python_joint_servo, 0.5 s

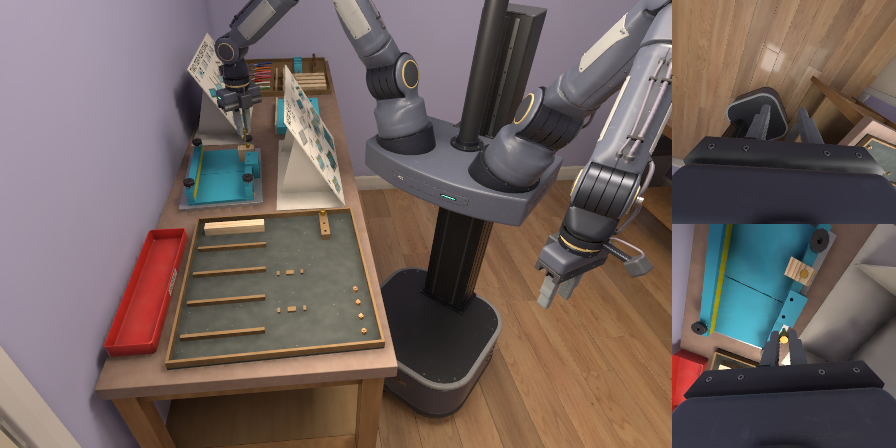R joints 2 27 -59 100 16 49 39, 325 -516 167, 0 1 -100, -98 20 0, 13. L joints 26 20 3 113 -29 42 -118, 378 371 141, 0 0 -100, 91 -42 0, 39. Torso joints 585. Base. Camera 1025 400 713, -61 -50 -62, -64 77 0
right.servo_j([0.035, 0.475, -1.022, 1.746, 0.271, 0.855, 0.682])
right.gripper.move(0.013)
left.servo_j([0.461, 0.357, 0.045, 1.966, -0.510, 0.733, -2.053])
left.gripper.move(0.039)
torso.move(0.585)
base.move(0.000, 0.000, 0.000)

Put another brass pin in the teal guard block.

right.servo_j([0.275, 0.566, -0.897, 1.738, 0.383, 0.748, 0.499])
right.gripper.move(0.008)
left.servo_j([0.461, 0.357, 0.044, 1.967, -0.511, 0.732, -2.052])
